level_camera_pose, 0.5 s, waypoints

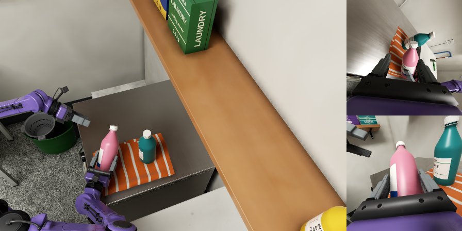R -214 1130 561, 22 0 98, 98 0 -22, 76. L -309 1036 685, 84 53 -7, 35 -64 -69, 70. Camera 1235, 6 82 58, 100 -7 0
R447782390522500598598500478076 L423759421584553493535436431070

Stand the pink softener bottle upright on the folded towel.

R444782392511499599599500489066 L430758423587547484528427438070
